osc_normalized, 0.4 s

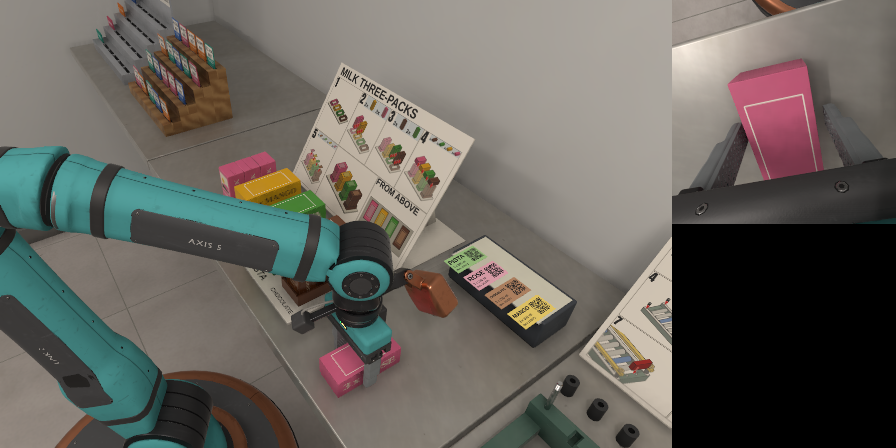R 351 -192 28, 0 0 -100, -1 100 0, 72. Base. Camera 80 -555 694, 42 64 -64, 84 -54 0

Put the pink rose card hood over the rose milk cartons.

[-0.003, -0.003, 0.000, 0.000, 0.003, -0.003, -0.21, 0.000, 0.000, 0.000]
